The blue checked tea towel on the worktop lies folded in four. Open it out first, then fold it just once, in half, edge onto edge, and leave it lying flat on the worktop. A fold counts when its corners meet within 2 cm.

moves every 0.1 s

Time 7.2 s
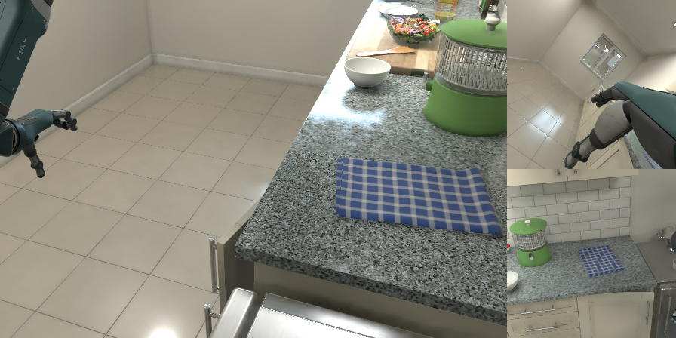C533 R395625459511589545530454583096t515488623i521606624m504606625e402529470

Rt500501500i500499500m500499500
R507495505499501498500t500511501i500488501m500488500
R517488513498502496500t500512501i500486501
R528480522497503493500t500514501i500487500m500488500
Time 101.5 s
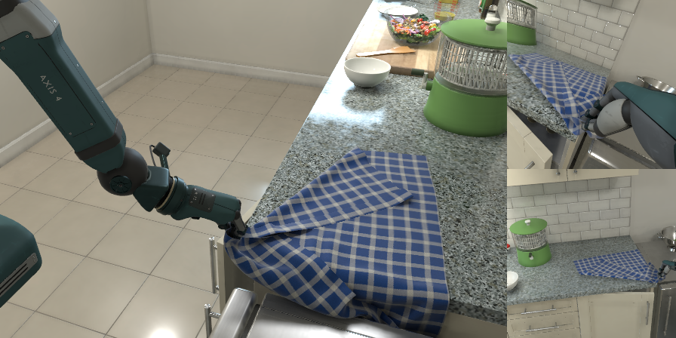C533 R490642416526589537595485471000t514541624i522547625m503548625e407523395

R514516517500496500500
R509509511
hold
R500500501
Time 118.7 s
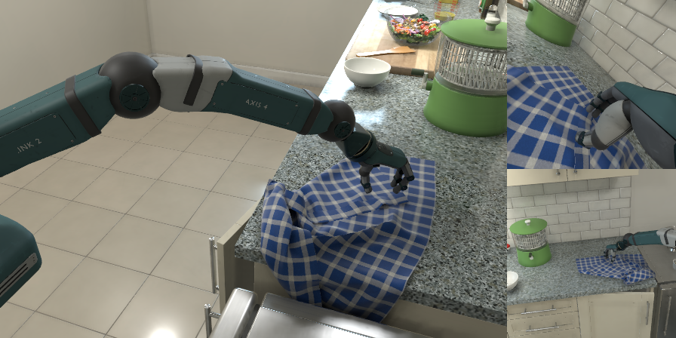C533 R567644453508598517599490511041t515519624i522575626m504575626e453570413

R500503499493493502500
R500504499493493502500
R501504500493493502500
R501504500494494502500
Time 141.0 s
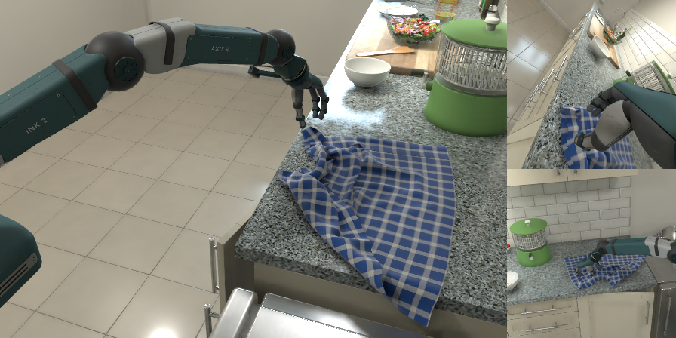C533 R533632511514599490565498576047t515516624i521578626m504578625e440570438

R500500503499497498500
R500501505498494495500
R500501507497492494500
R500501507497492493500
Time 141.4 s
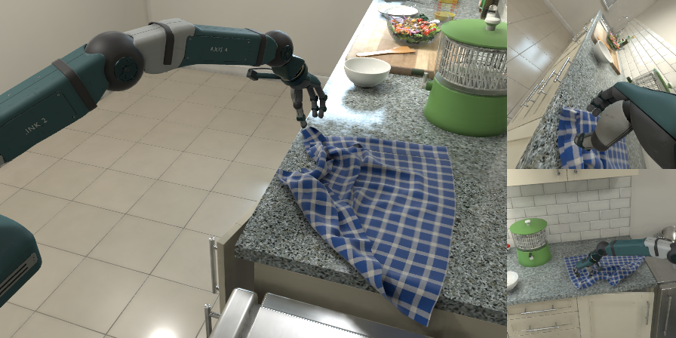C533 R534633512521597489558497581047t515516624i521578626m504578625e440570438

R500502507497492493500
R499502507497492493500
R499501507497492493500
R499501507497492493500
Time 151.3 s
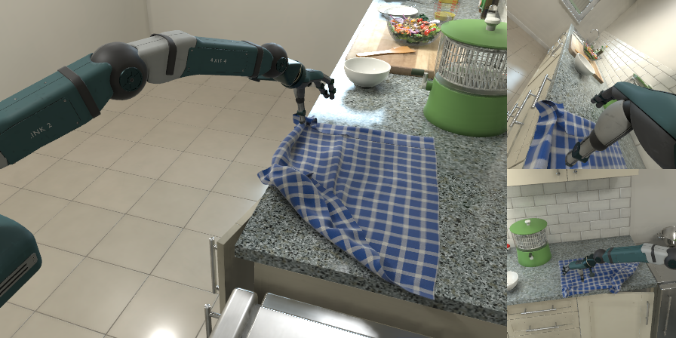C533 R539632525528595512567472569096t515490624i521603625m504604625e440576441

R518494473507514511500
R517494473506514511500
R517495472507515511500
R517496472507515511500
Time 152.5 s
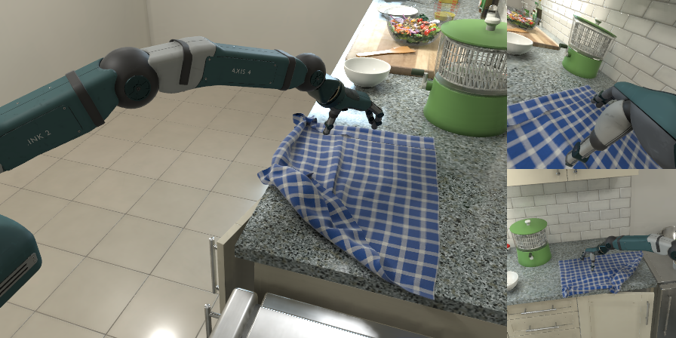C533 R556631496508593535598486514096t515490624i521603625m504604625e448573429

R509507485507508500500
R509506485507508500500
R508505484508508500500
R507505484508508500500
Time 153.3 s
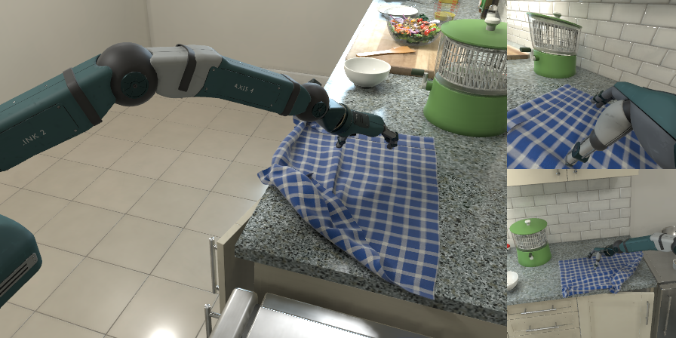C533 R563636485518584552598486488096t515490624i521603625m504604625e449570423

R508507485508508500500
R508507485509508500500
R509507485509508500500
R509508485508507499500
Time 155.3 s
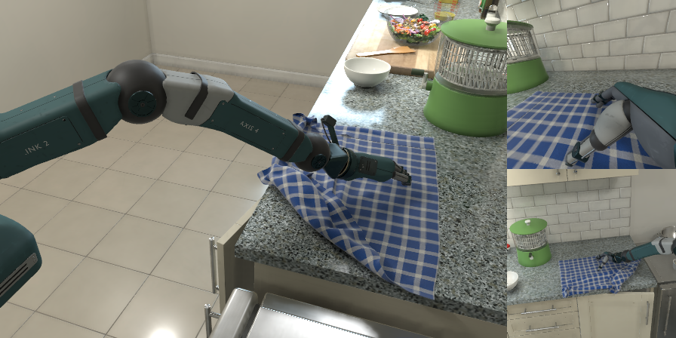C533 R570647472533566567592493462096t515490624i521603625m504604625e453575418

R500502500
R500504500
R500506500
R500506499
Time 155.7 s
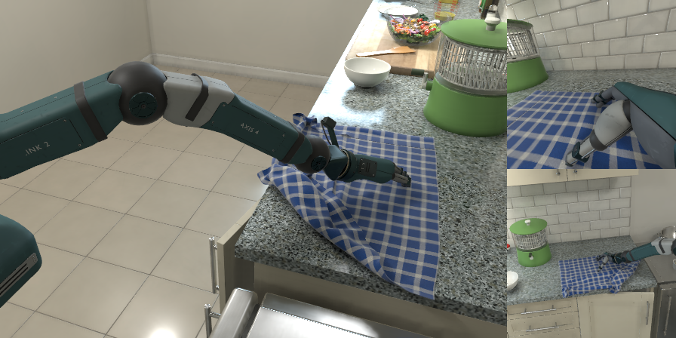C533 R570649472533566567592493462096t515490624i521603625m504604625e453576418

hold
R500502500
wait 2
R500503500
hold
Rm499500501
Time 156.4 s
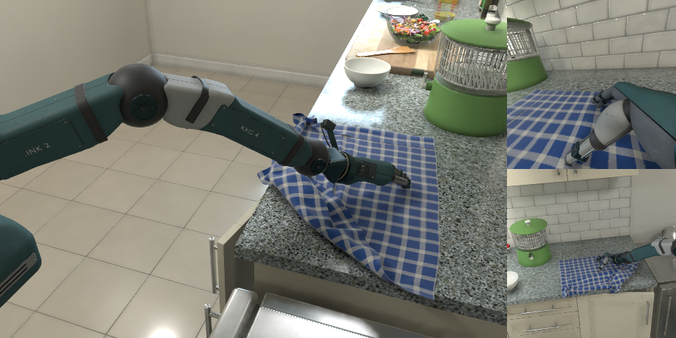C533 R570650471533566567592492462096t516490624i521603625m505604626e454576418

R500503501
Rt498501500
Rm498500500
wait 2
R498503502496498502500m498500500
R496502503492496504500
R495501504490495505500t497500499m498499500
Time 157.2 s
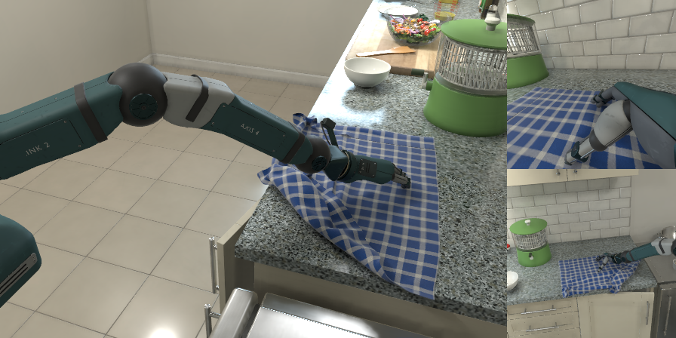C533 R569650472530570565593492465096t516491624i521603625m504606625e453576418

R494501504489494505500t497500499
R494501504489493505500m498497501
R494501503489493505500t497500499m499496501
R493502503490493504500t497501500
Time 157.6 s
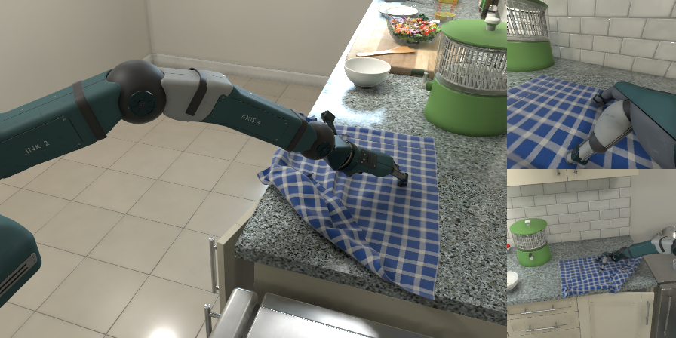C533 R567649472520581556596494474096t515492623i521603625m504607625e453575419

R492502503490493504500t498504501m499495501
R492502504490492504500t498504501m499495501
R492501504490492504500m499495501
R492502505490491503500m499495501
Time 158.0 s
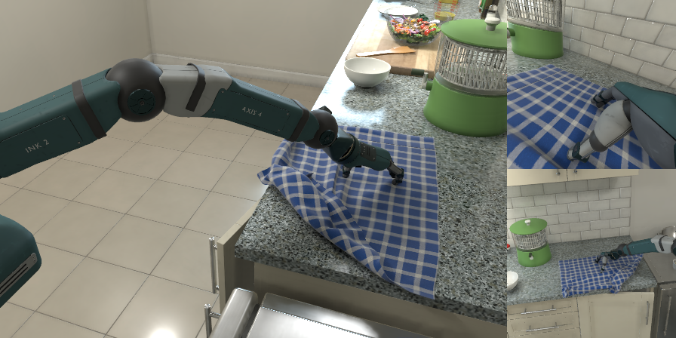C533 R564649473512588546599495485093t515496624i521603625m504605625e453575420

R492502506490491503500m499494501
R491503506490491502500t499499500m500495500
R491504506491490502500t500497500
R491503507491490502500t501495500
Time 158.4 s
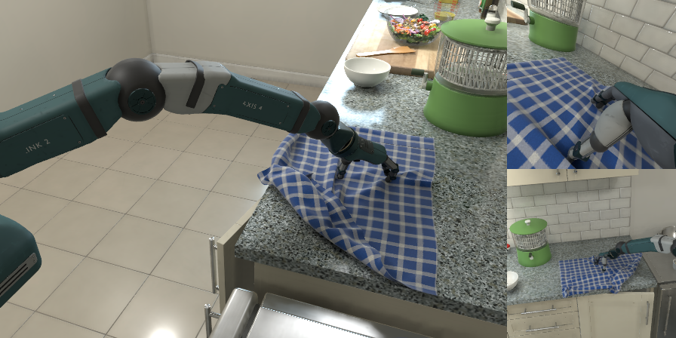C533 R561649474505594534600496498092t515496624i521603625m503602625e452575421

R492503507491490502500t500494499
R493503506491490501500t500495498
R493502506491490501500m501498501
R494502506491490501500t500498500
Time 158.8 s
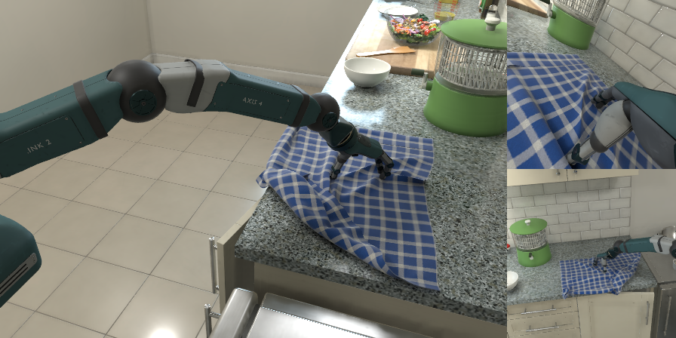C533 R558649475500597523599497512096t515490623i521603625m503602625e452577422

R494502506492490500500t500500501m501499501
R494503505492490500500
R493503505492489500500m500500501
R494503505492489500500
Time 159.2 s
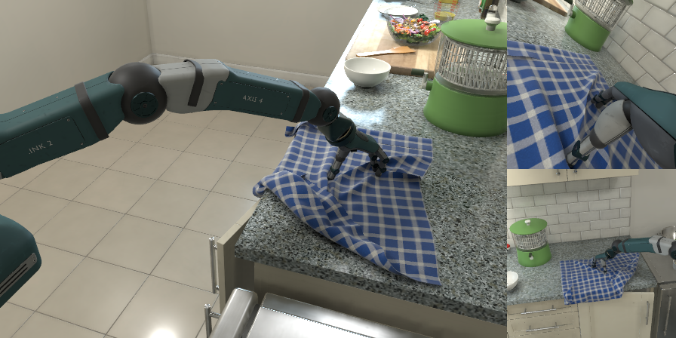C533 R557650476499599512596498526096t515490624i521603625m504603625e452578423

R494503505492489499500
R495503506492489499500
R494503506492489499500
R496503506493489498500m501499500
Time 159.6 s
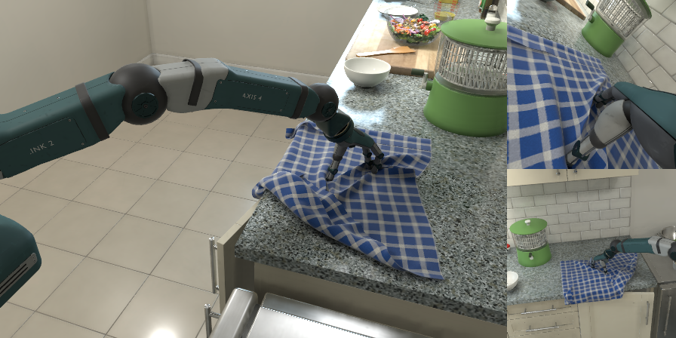C533 R555650477501600501591499541096t515490624i521603625m503604626e452579425

R497502505493489497500
R498502505493489497500
R499502505493489497500
R499501506494490496500
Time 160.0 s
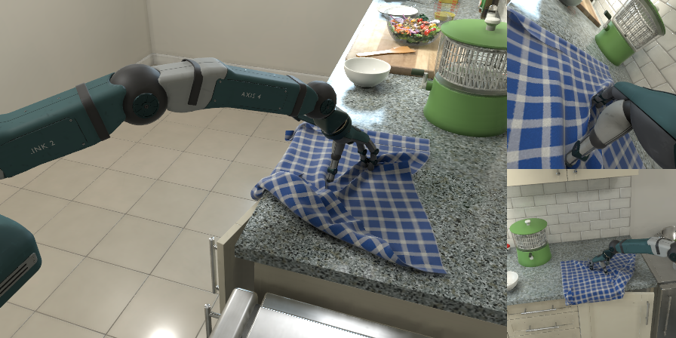C533 R555650478506600492584500554096t516490624i521603625m504603626e452580426

R499501507494489495500
R499502507494489495500t499500500i500501500m500501500
R499502506494490495500
R499502506495490494500
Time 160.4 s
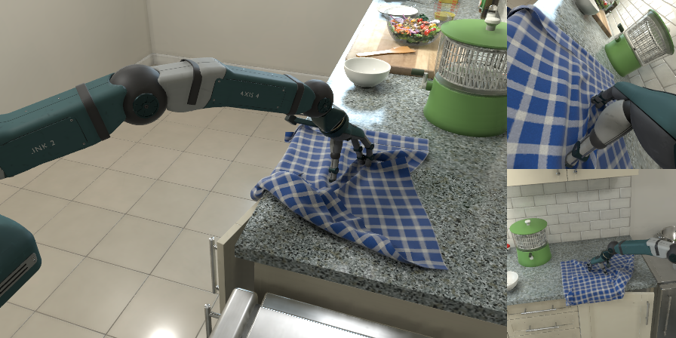C533 R555650480514598486575499566096t515489623i520603625m504603626e451580427

R499502506495490494500i501501500
R499501506494490494500t500502501
R499501506494490494500
R498502506495490493500i501501500
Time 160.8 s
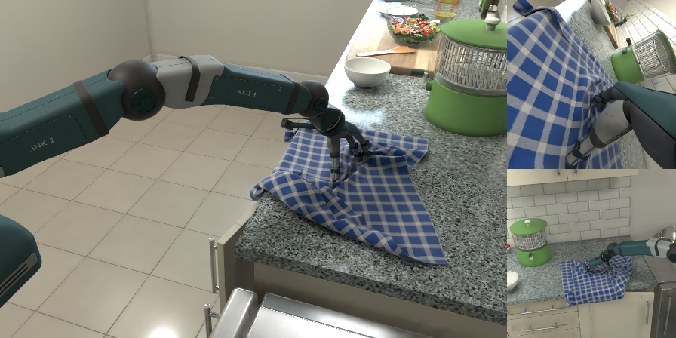C533 R555650482525595481565498576096t515490624i521604625m504603626e450578428

R498502506495490492500
R498502506495490492500
R499502506495491492500t501502501i501500500
R498502505495491492500
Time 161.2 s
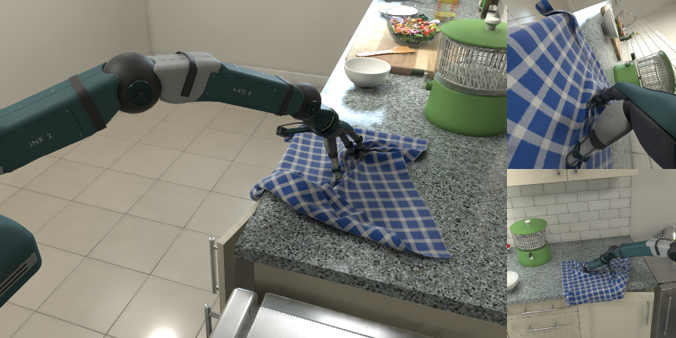C533 R555650484538590479554497584096t514490624i521603625m504603626e449575429

R498502505495491491500t502502501
R498502505496491491500
R498503505496492491500
R498503505496492491500
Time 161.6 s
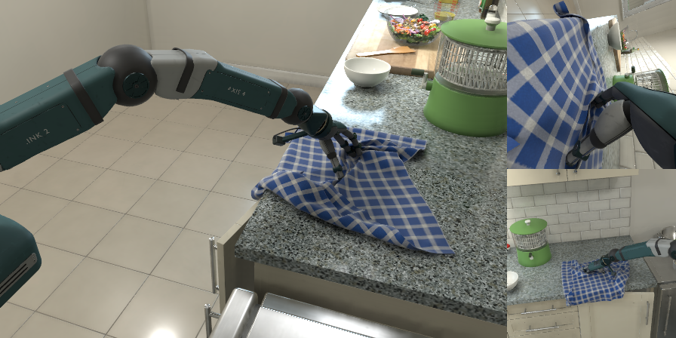C533 R555650486551583479543497590096t515490624i521602625m504603626e447572429

R498503504496493490500t502501500i502502499
R498503504496493490500i502503499
R499503504496493490500
R499504504497494490500
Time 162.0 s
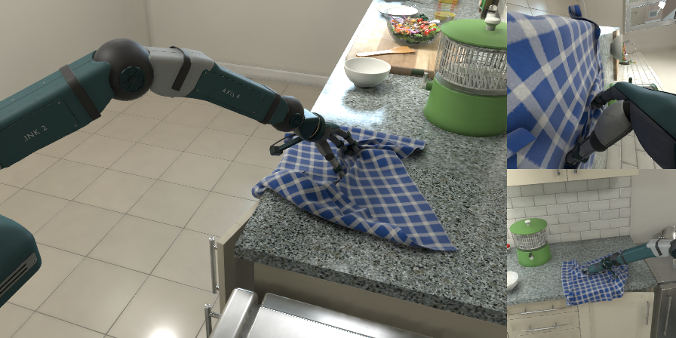C533 R554650487564574480533496594096t515490624i521602625m504603626e446570430

R499503503497495491500i501504499
R499503502498497495500
hold
Ri501502499
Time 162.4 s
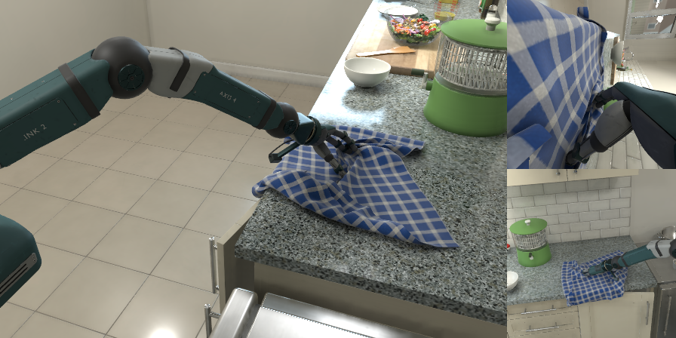C533 R554650488571568482529496596096t515490623i521605625m504603626e445570430

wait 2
Rt502500500i501500500
hold
Rt502501500
hold
Rt502503500i501499501
Rt502504501
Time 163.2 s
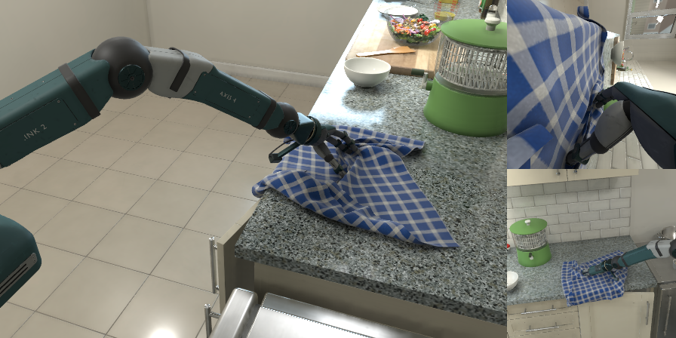C533 R554650488571568482529496596096t515491623i521605624m504603626e445570430

hold
hold
R501501499501502503500t503502500i501499500
R501500497502504506500
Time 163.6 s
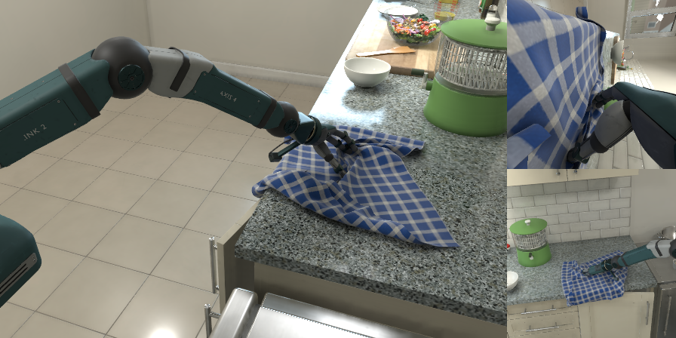C533 R554650488569570481530496595095t515494624i522604625m504603626e445570430

R502500496503506509500
R502501495504507511500
R502500495504508511500
R502500495504508511500i500499500
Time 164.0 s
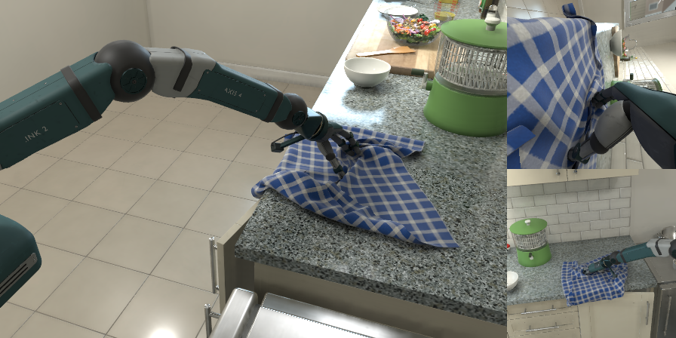C533 R555650486556580479539496592094t515495623i522604625m504603626e446571429

R502500495504508511500
R502500495504508510500t503501501i499499500
R501500495505509509500i499497501
R501500495505509509500i499496501
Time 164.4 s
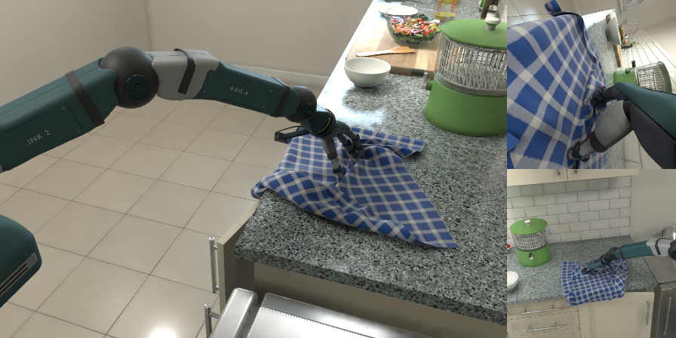C533 R555650484542588478550497586092t516496624i521602625m504603626e448573429

R501501494505510509500t503499500i500499501
R502501494505510508500i500502500
R502501494505510508500
R501501494506510507500i500501500
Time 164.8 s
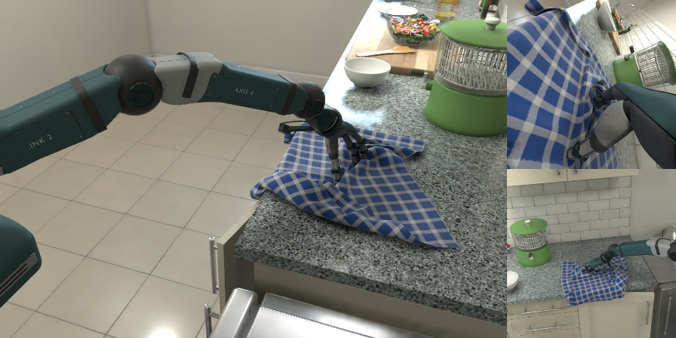C533 R555650482528594479562499579093t517496624i521603625m504604626e449576428

R501501495506511507500
R501501495506511507500
R502501495506511506500
R502500494506510506500t501499500
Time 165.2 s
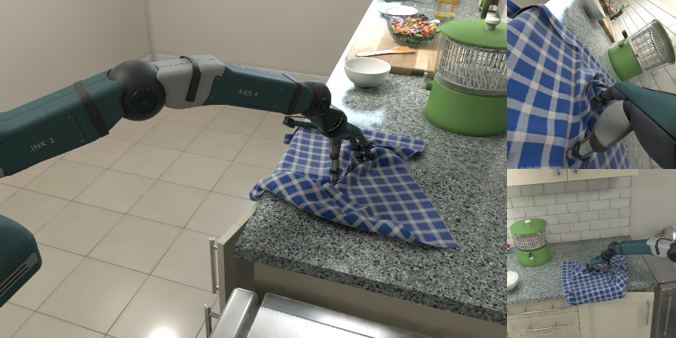C533 R555650480517597484573499568093t517495624i521603625m504604626e450578427

R501500493506511505500
R502500493506511505500
R501501493506511505500
R501501493506511505500t500500499
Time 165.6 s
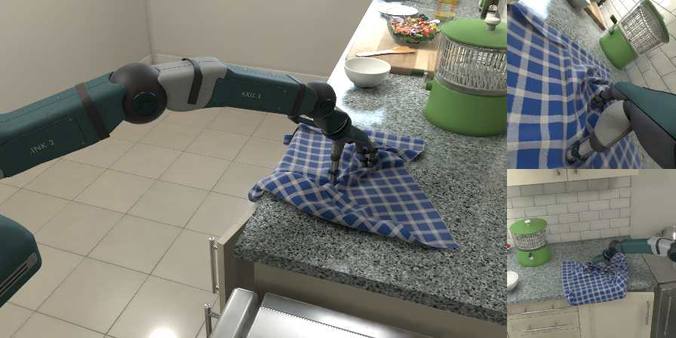C533 R555650477507599490583500556094t517495624i521603625m504604626e451579426

R500501494506511504500
R500501494507511504500t499500500
R500501494507511504500t499500500
R501501494507511503500
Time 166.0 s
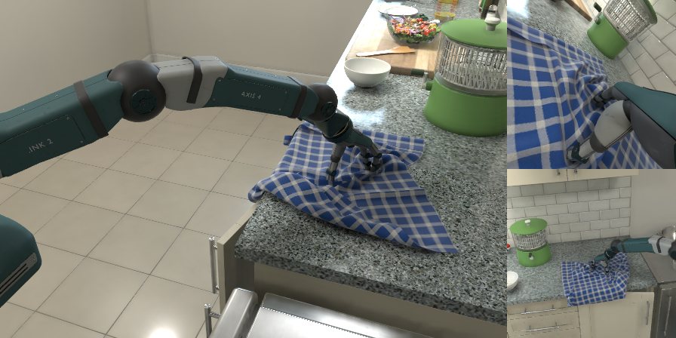C533 R555650475501600499590499543094t516495624i521603625m505605625e451577424

R501502495507511503500t499497500m499499500
R500502495507511503500t499495500
R499502496507511503500t499495500
R498502496508511503500t499497499m499498500
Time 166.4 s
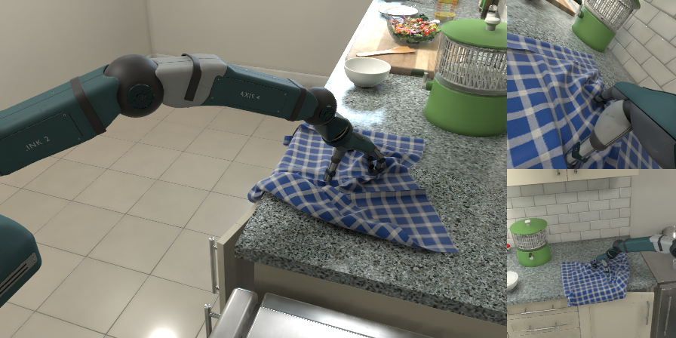C533 R554650474499600510596499528096t515490624i521603625m504605625e451574423

R498501496508511502500
R498501496508510502500m499497500
R499501496508510501500t501499500
R499502496508510501500t501500501
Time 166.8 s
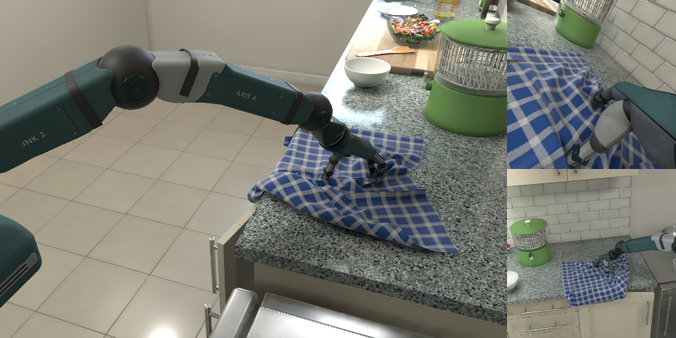C533 R554650473500598521599497514096t515489623i521603625m504604625e450570421

R499502495509510501500m499498501
R499502495509510501500
R497502496509510500500t500501500
R495502496509510500500
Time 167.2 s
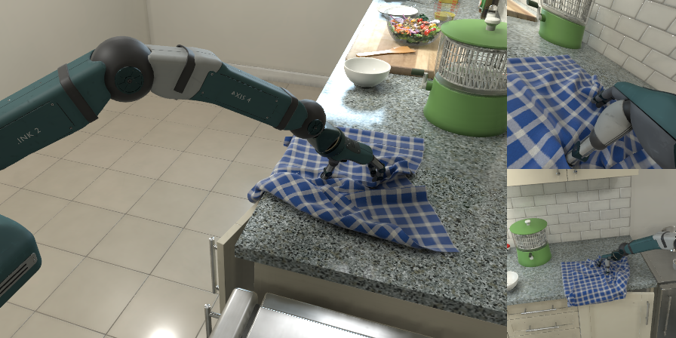C533 R553650472504594534600496500096t515490624i521603625m504604625e449566420

R494502497510509500500m499498501
R493502497510509499500
R494502498510509499500
R494502498510508499500
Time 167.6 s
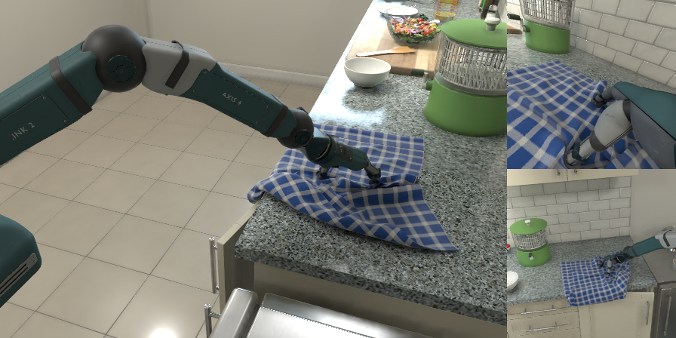C533 R551649471511588546599495486096t515490624i521603625m505604625e447562419

R494502498510508498500
R494502498511508498500m498497501
R494502498511507497500
R494503498511507497500
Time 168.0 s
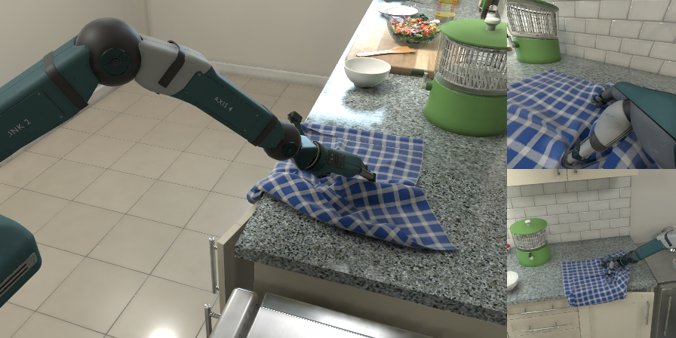C533 R549649471520580557597493476096t515490624i521603625m504604626e445559418

R494503498510506497500
R495502498510505498500m498498500
R497502499507504499500
hold
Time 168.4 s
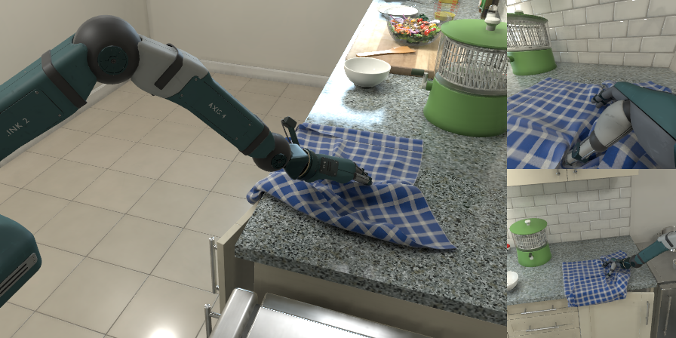C533 R548649470527572564595493468096t515490624i521603625m504603626e445558418

R499502501m498498499
hold
R499501501500500500500
R500501500
R504501496500501500500m499498501
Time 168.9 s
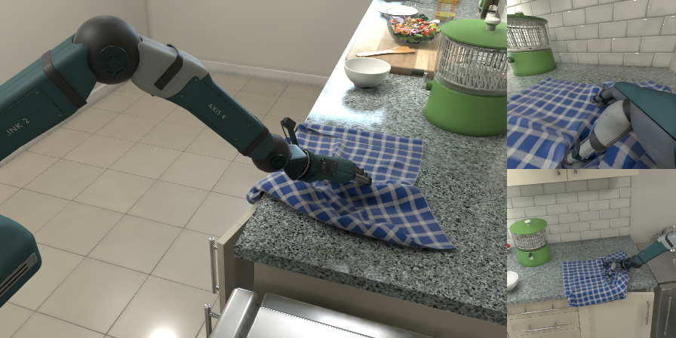C533 R548649470527571565595493468096t515490624i521603625m504603625e445558418

R511502490500502501500
R517502485500503501500m499500501
R520502484500503501500m499502500
R522502484500503501500m498503500
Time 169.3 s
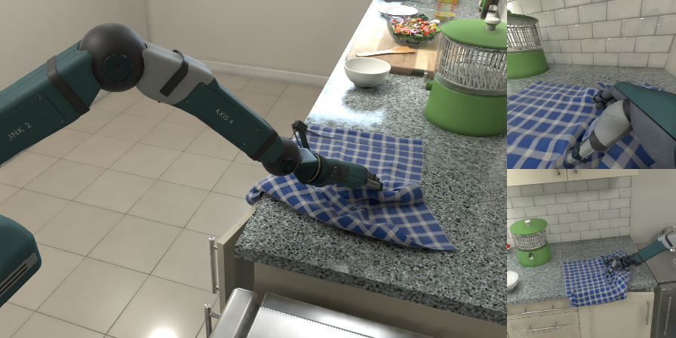C533 R555649465529572563593493465096t515490624i521603625m505600626e447561416

R522503483500503501500m498504500
R522503483500504500500m498504500
R522502482500503500500m497504500
R518496486499502501500m497504499
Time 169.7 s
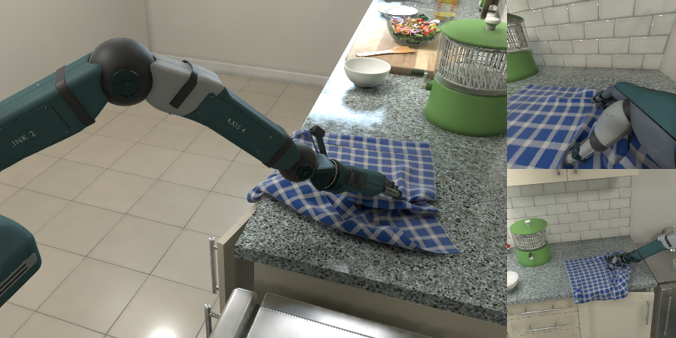C533 R563649458532572562592493461096t515490623i521603625m505602626e450565413

R512488490498501502500m497504499
R505479494497499502500
R500472497496498502500m500501500
R498471499495497502500m502499500
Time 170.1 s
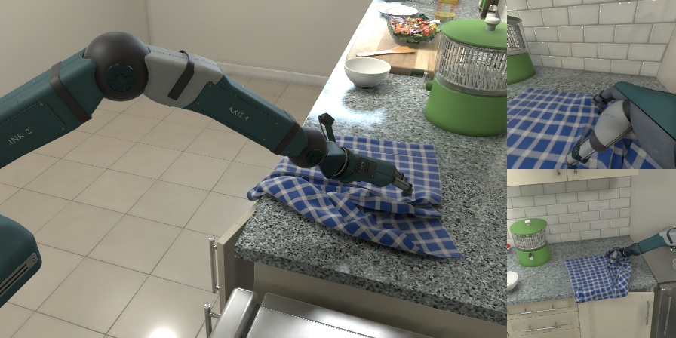C533 R565641456529575559592494462096t515490623i521603625m502606625e449562412

R498473499495497502500
R499482500497498502500m501498500
R500491500
hold
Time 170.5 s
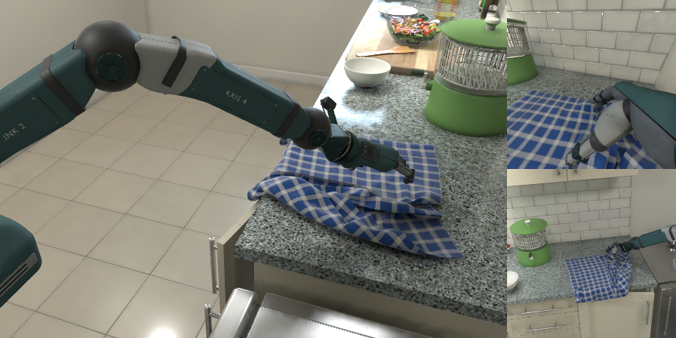C533 R564635456527578556593494464096t515490623i521603625m504604625e447558411

hold
hold
hold
R496497495496498501500t500510501i500492500m500492500
